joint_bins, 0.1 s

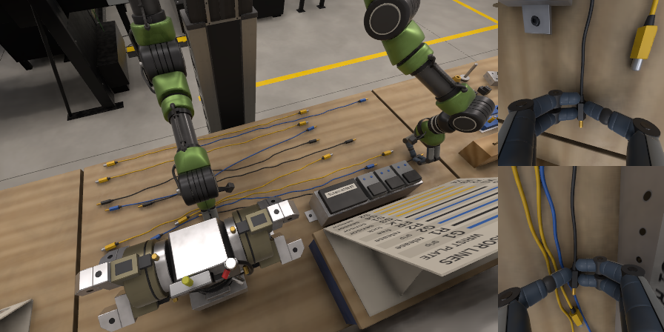R joints 1 5 74 0 -107 0, 464 -228 5, 22 -1 -98, 98 -3 22, 5, tips 0 -20 128, 12 2 129, -12 2 130. L joints 32 32 34 -14 -90 -30, 512 503 6, 22 0 -98, -98 1 -22, 5, tips 0 12 128, 12 -9 130, -12 -11 130. Torso joints 817. Base. Camera 756 -206 691, -52 18 -84, 35 94 -1

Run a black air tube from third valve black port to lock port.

128 127 131 128 126 128 3 128 129 128 128 128 128 128 128 128 128 126 134 128 124 127 0 128 127 128 128 128 128 128 128 128 128 128 128 128
